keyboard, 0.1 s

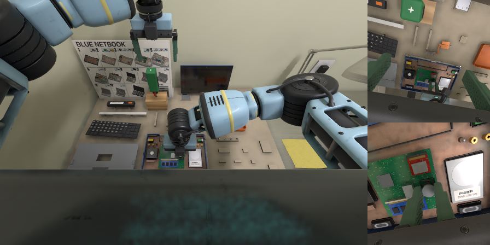R -13 552 240, 0 100 0, 100 0 -1, 18. L -90 274 473, 0 100 0, 100 0 0, 110. Base. Head 0 54. Camera 1417, 0 81 58, 100 0 0

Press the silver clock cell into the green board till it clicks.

R> f4 x18
